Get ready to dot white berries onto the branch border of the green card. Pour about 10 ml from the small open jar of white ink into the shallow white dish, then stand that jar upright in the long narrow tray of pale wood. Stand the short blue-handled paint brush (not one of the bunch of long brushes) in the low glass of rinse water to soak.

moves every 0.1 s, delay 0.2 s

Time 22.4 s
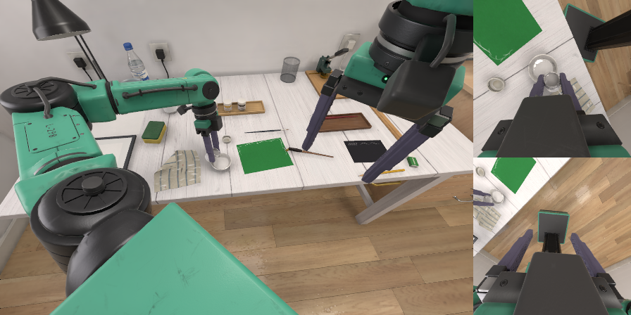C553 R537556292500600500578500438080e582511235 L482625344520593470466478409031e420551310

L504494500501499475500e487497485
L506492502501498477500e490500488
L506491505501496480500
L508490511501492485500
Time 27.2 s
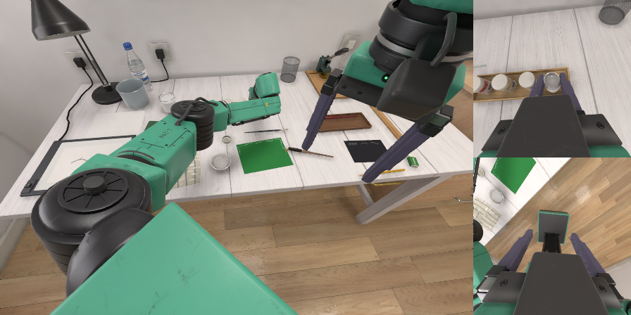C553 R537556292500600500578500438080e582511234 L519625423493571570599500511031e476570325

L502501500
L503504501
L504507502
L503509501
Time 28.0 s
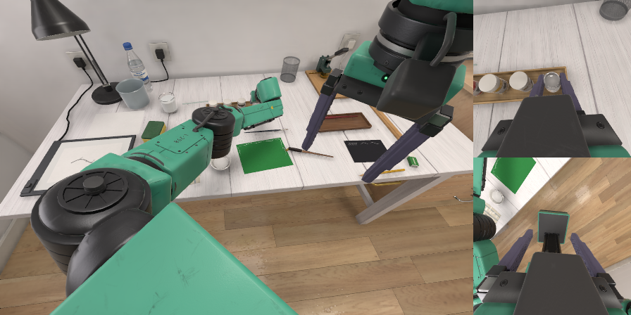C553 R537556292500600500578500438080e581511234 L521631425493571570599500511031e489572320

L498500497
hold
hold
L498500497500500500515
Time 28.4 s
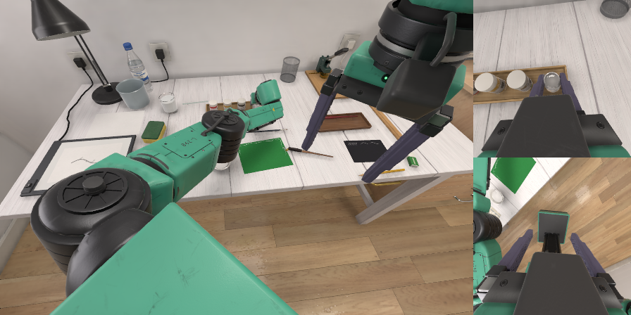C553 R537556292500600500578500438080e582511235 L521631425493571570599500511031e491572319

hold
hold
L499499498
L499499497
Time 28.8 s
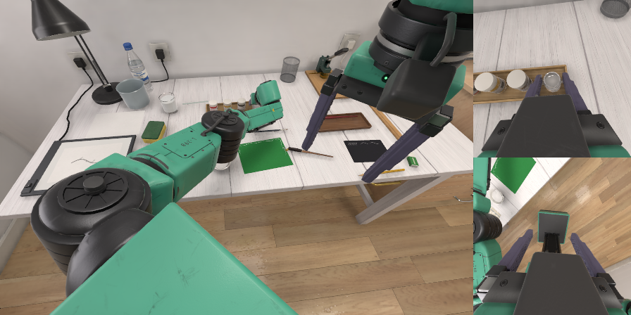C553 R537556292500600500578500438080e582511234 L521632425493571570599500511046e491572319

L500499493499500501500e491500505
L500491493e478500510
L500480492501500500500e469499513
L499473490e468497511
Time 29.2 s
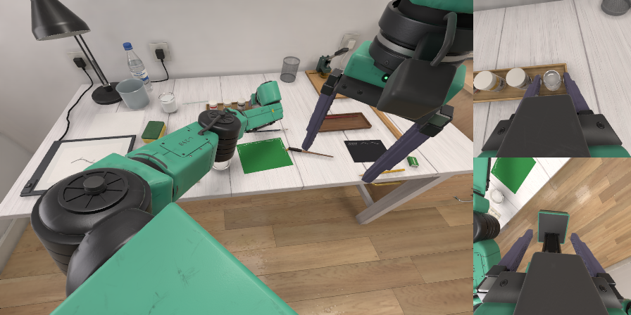C553 R537556292500600500578500438080e581511234 L521631424492571570599501511046e486572321

L500471486
L502470483499501500500
L503474482498505501500
L503480482496510503500
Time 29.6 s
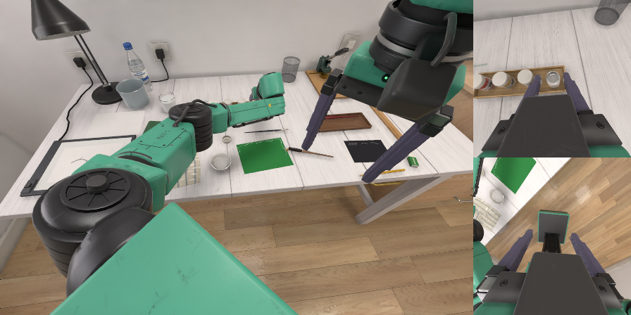C553 R537556292500600500578500438080e582511234 L522619419493571570599500510046e473571325

L503488482494516505500
L504493482493521506500
L505497481491525507500
L506499481490527508500
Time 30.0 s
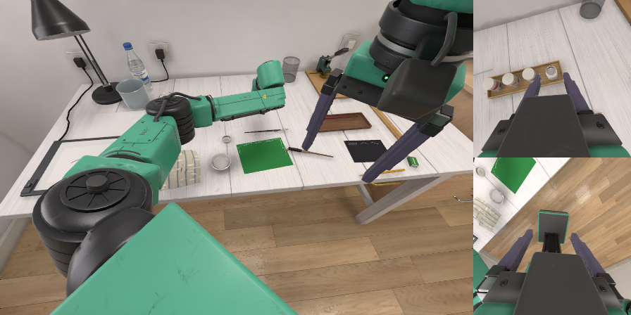C553 R537556292500600500578500438080e582511234 L523613412503575565599506488046e462568327

L506500481490527508500
L505501480490527507500
L504501479490527507500
L503501480490527508500e501490502
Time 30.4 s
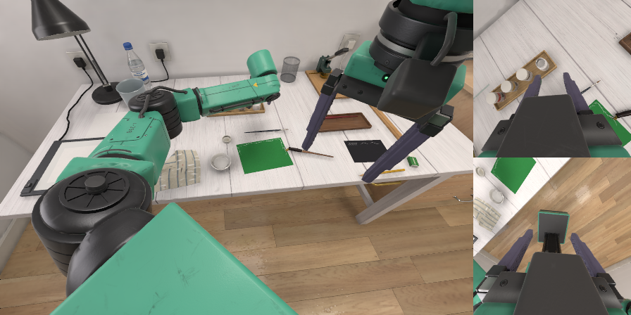C553 R537556292500600500578500438080e582511234 L525614404518585549585512448046e457565327

L503500480490527508500
L502498479490527508500
L502498478491527507500
L501500479491527507500
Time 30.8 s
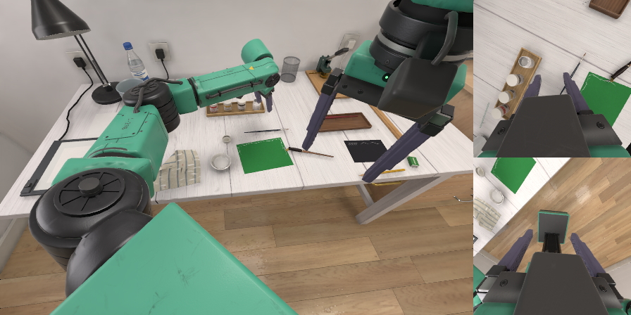C553 R537556292500600500578500438080e582511234 L527614395523593528555511417046e458561328

L501502481491525507500
L502506483492522507500
L501513487494516505500
L500520490497510503500
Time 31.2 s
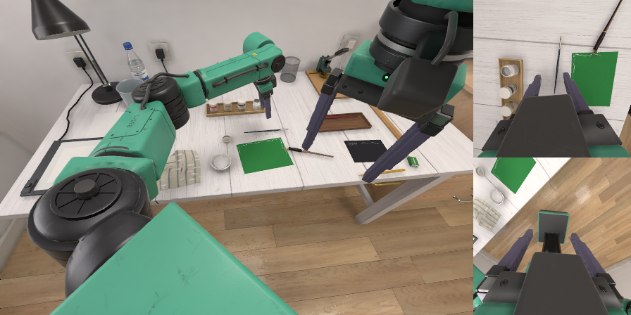C553 R537556292500600500578500438080e582511234 L527615388520598507520503402046e464560329

L499523494499505502500
L498522498
L499518499
L500511500500500500500
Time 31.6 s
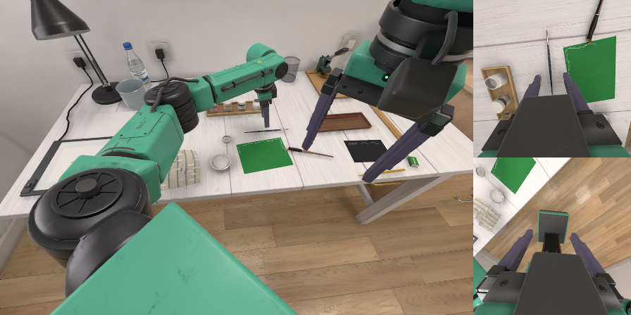C553 R537556292500600500578500438080e582511234 L527625385517598501511500401046e467563328

L500505499
hold
hold
hold
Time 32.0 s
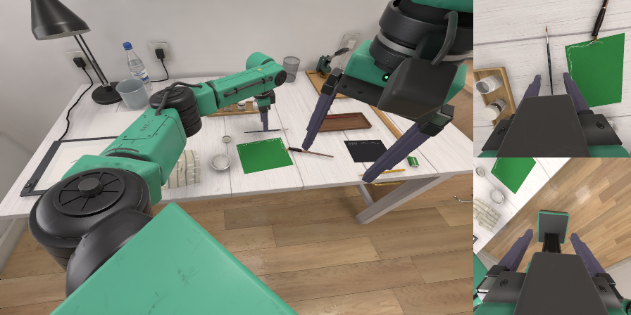C553 R537556292500600500578500438080e581511234 L527629386517598501510499401046e468564328

L500502499501500500475
L501506499500501500500
L501511500500501500500
L500514500
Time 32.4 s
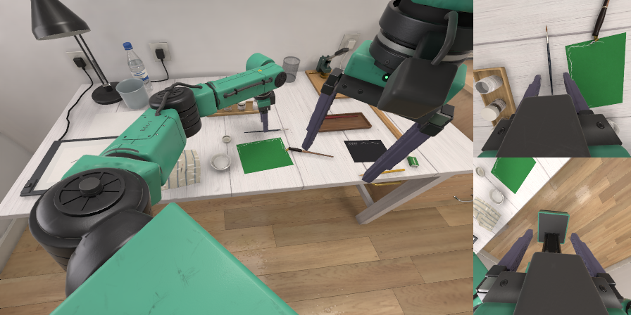C553 R537556292500600500578500438080e582511234 L527630386517598501510499400021e469564327

L499513500
L500510500
L500506499
L500502498
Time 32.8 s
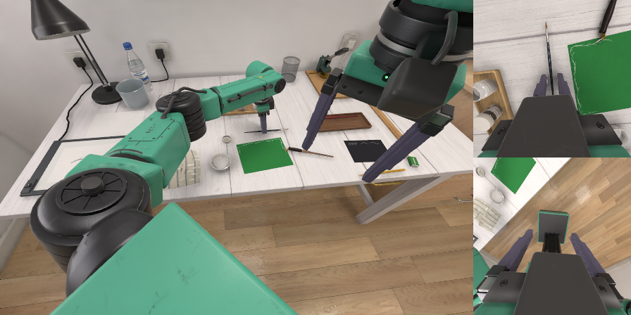C553 R537556292500600500578500438080e582511234 L527636387517598501509499400021e472566327

L500500498
hold
hold
L500499499500500500479
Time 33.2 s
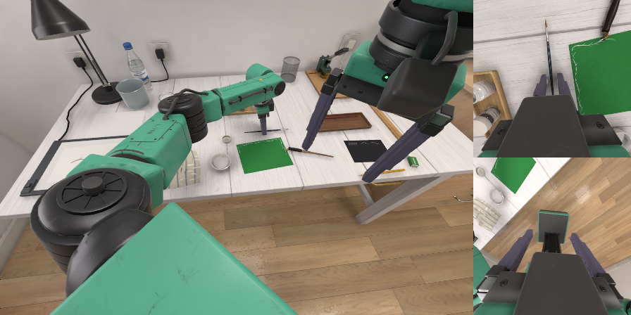C553 R537556292500600500578500438080e582511234 L527637386517598501510500400021e472567326

hold
L500498498
hold
hold
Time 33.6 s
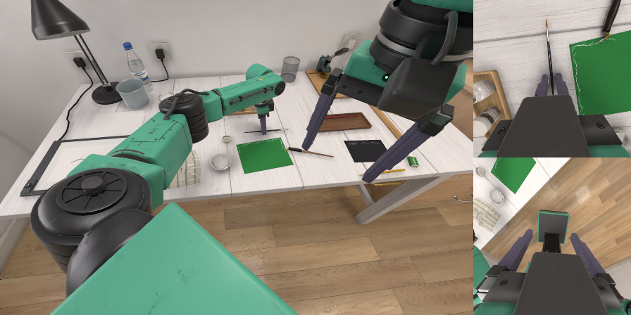C553 R537556292500600500578500438080e582511234 L527637387517598501510500400005e472567326

hold
hold
L500495499
L501490499
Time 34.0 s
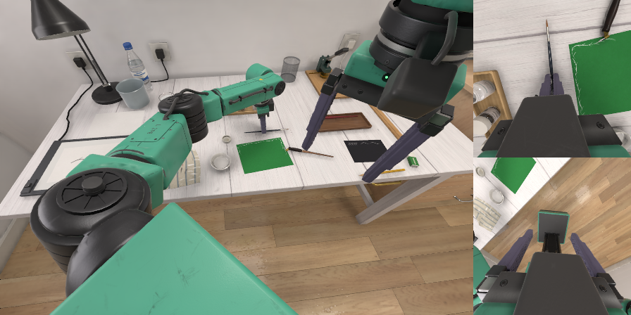C553 R537556292500600500578500438080e582511234 L527637387517598501510500400004e472567326

L500483498
L499477498e495489503
L500474497
L501475497
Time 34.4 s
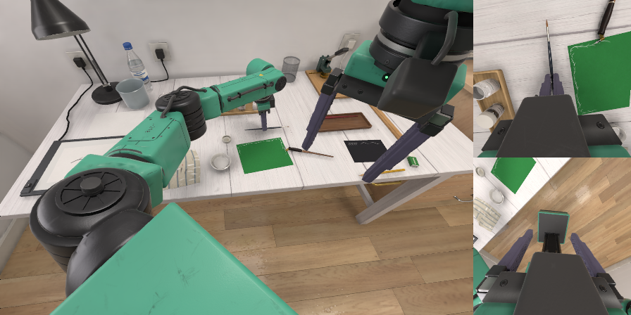C553 R537556292500600500578500438080e582511234 L527631387517598502510500400004e470564327

L500481498
L499487498
hold
hold
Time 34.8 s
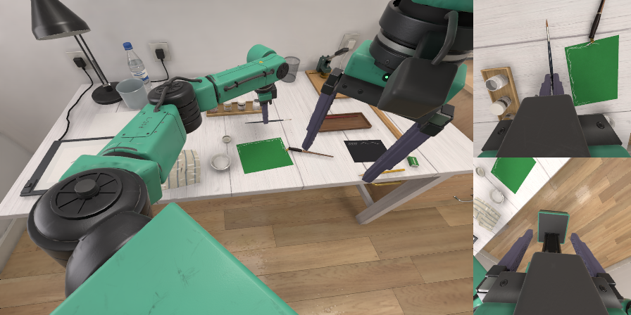C553 R537556292500600500578500438080e582511234 L527623386517598501510500400004e468561328

hold
L494496501501502501500
L486494504502504503500
L475491508503506506500
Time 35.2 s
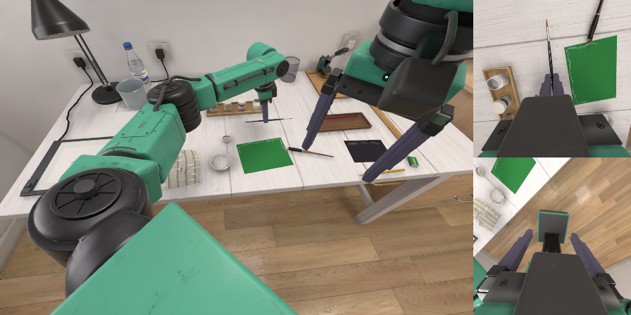C553 R537556292500600500578500438080e581511234 L526622387517599501508500400004e468561328

L465488512504508509500
L456486516505511511500
L450486519505513512500
L446485522506513513500
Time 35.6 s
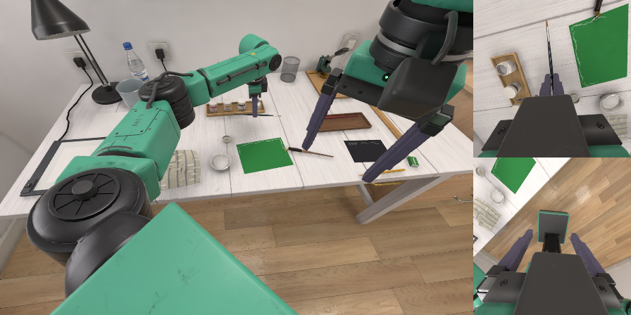C553 R537556292500600500578500438080e582511234 L512617392506600506495506400004e464558329

L445483523506512514500
L446482522506513514500e488490500
Re500500501 L445484521507513513500e483491499
L443484521507513513500
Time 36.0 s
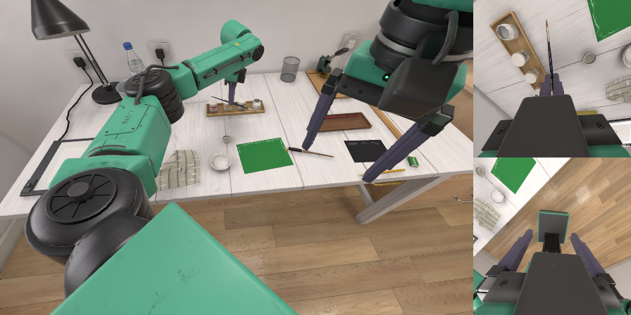C553 R537555292500600500578500438080e581511234 L488610403488598514474511404004e458554329

L443485521506513513500
L445486521506513513500
L448484521507513513500
L447483522507513513500
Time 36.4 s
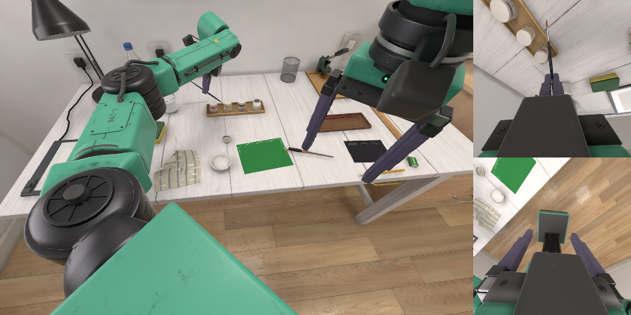C553 R537556292500600500578500438080e582511234 L464605412474593527453512412004e450553327

L446481524507513513500
L448480523507513513500
L450480521507513513500
L451482521507512513500
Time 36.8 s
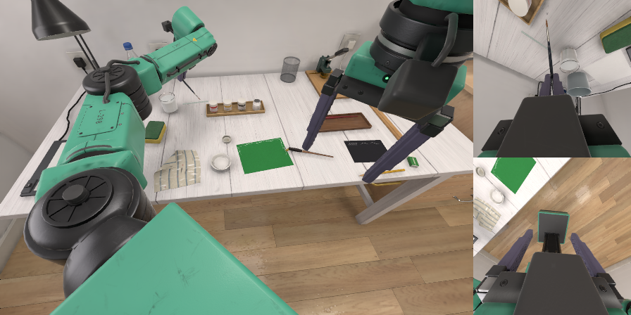C553 R537556292500600500578500438080e582511234 L440598423463584541435508424004e444553326

L454485521506512512500
L462490517505510510500
L473495512505507507500
L485500505504504504500
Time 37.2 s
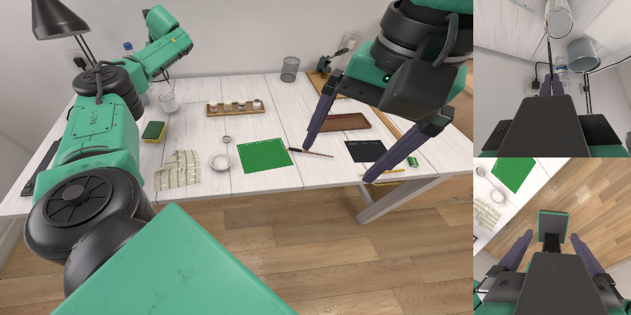C553 R537556292500600500578500438080e582511234 L420592432458573554422501437004e442553325

L494502501502502502500
L498501499
hold
hold
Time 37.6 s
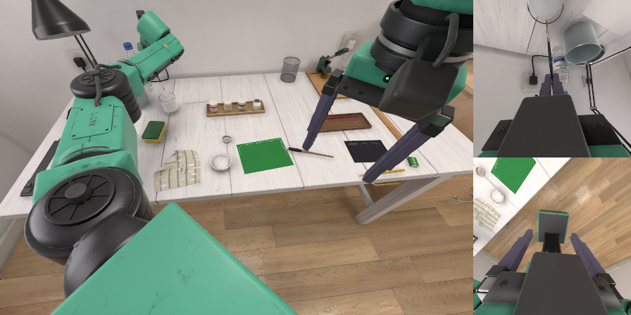C553 R537556292500600500578500438080e582511234 L416593434457570558420500440004e441554324

hold
hold
L502502497
L502507497
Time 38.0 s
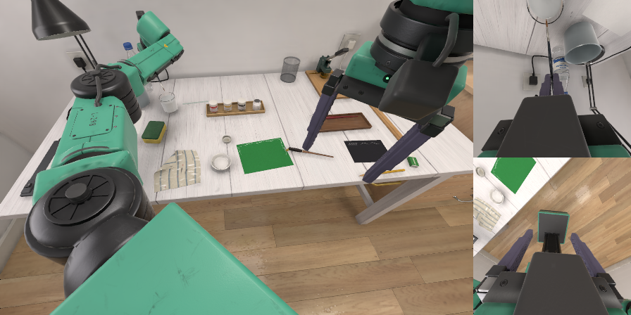C553 R537556292500600500578500438080e582511234 L416593434457570558420500440004e440554324

L502513496
L503519494
L503524492e492503496
L503525491
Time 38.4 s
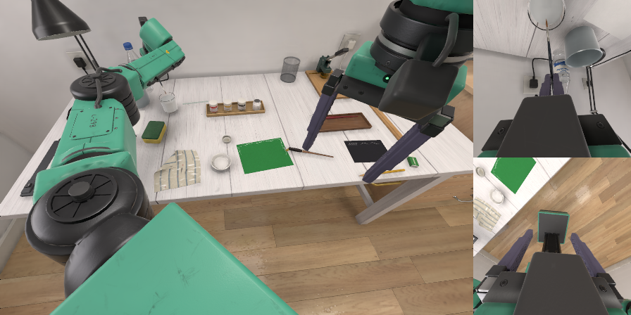C553 R537556292500600500578500438080e582511234 L417599433457569558420500440004e438555323

L503523491
L503521492
L503516494
L503510495
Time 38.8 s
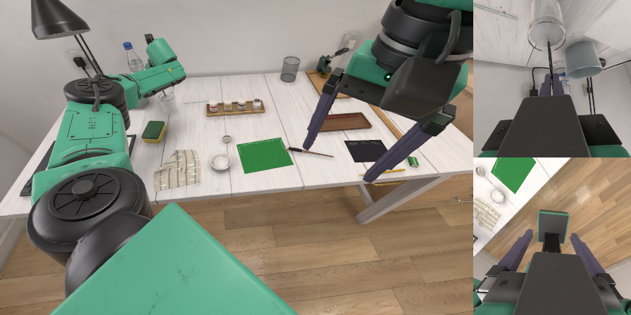C553 R537556292500600500578500438080e582511234 L418609430457569558420500440004e435557322

L502505496
L501502497
hold
hold
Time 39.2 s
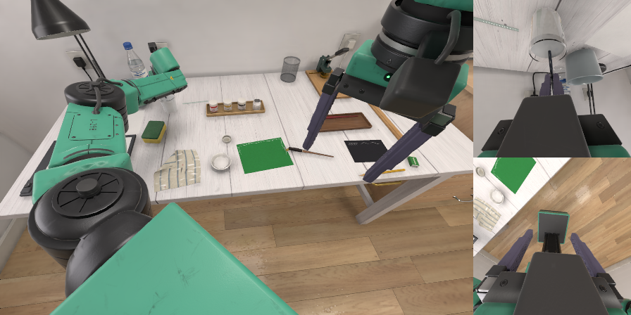C553 R537556292500600500578500438080e582511234 L419613429457570558420500440004e435558321

hold
L501498499500500500528
hold
L500498498
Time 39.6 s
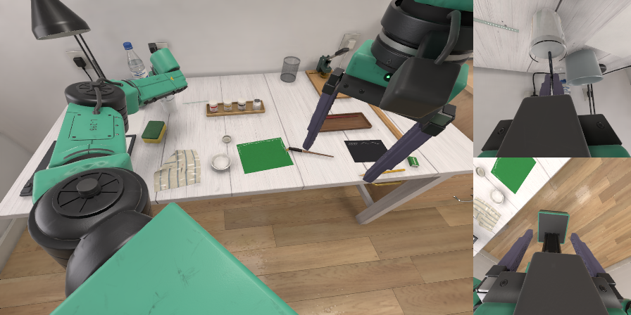C553 R537556292500600500578500438080e582511234 L419613429457570557420500440004e435558321

hold
L501497497
L503495496
L505489493
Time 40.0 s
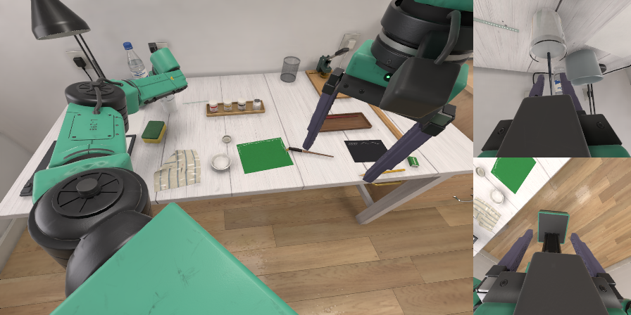C553 R537556292500600500578500438080e582511234 L419613429457570557420500440032e435557321

L507482490
L509475487
L510468485
L510464485
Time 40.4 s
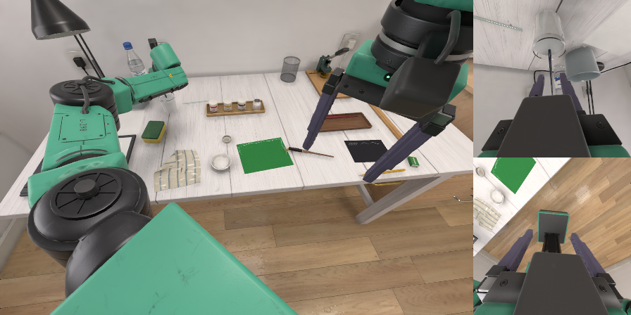C553 R537556292500600500578500438080e582511234 L422606425457570558420500440032e430555318

L509464487
L507470490
L504479492
L501487495
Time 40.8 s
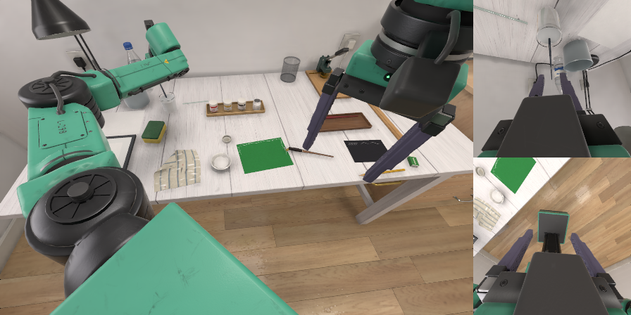C553 R537556292500600500578500438080e582511234 L426592420457570558420500441032e426552316

hold
hold
L501499498
hold
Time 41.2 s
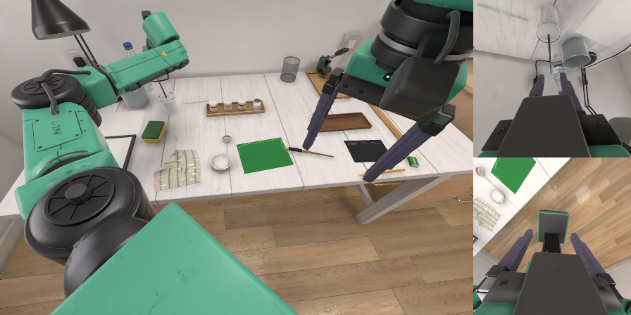C553 R537556292500600500578500438080e582511234 L426589419457570557420500440032e425551315

hold
hold
hold
hold
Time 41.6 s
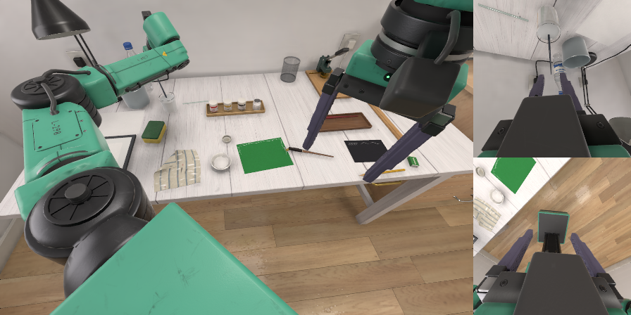C553 R537556292500600500578500438080e582511234 L427589419457570557420500440032e425551315

hold
hold
hold
hold
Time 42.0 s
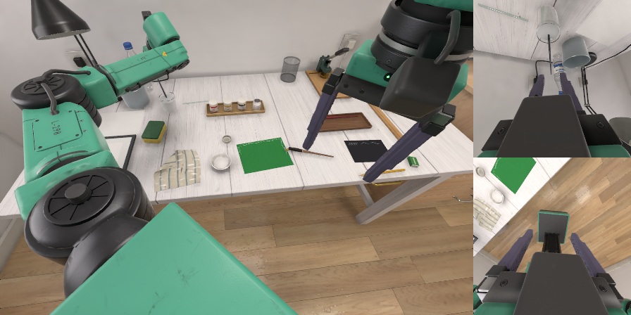C553 R537556292500600500578500438080e582511234 L426589419457570557420500440032e425551315

hold
hold
hold
hold
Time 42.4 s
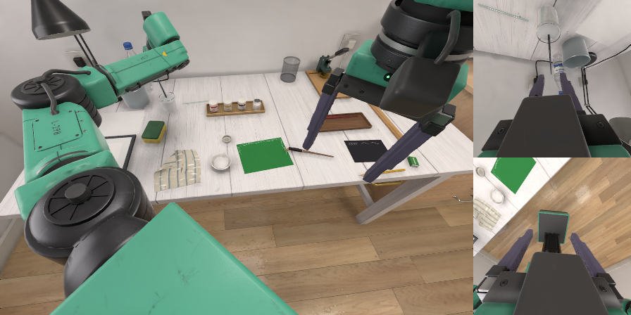C553 R537556292500600500578500438080e582511234 L427589419457570557420500440032e425551315

hold
hold
